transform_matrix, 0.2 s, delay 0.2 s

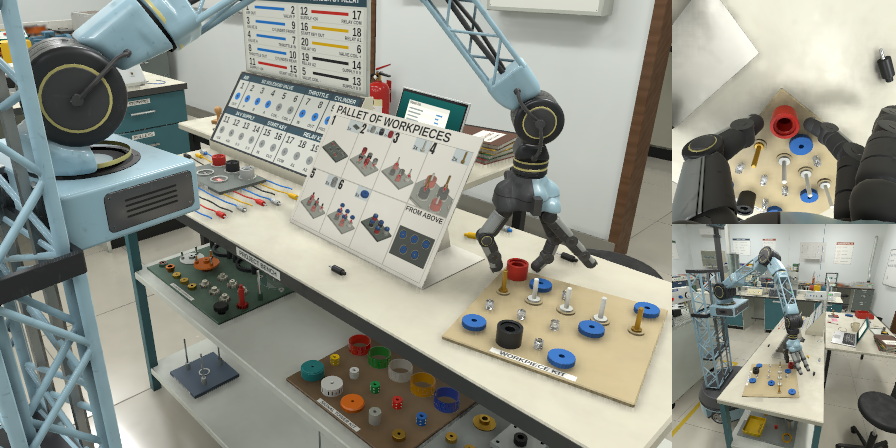R 658 -423 42, 0 0 -100, 68 -73 0, 54, tips 0 -40 175, 30 123 159, 0 38 178, -30 124 157. Base. Camera -310 -841 566, 68 62 -41, 67 -74 -1
matrix: 0.731 0.682 0.001 0.658 0.682 -0.731 0.003 -0.423 0.002 -0.002 -1.000 0.042; gripper: 0.054; thumb: 0.000 -0.040 0.175; index: 0.030 0.123 0.159; middle: 0.000 0.038 0.178; ring: -0.030 0.124 0.157
base: 0.000 0.000 0.000

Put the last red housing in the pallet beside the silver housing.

matrix: 0.732 0.681 0.002 0.658 0.681 -0.732 0.002 -0.424 0.003 0.000 -1.000 0.041; gripper: 0.040; thumb: 0.000 -0.032 0.176; index: 0.030 0.125 0.156; middle: 0.000 0.028 0.178; ring: -0.030 0.124 0.158
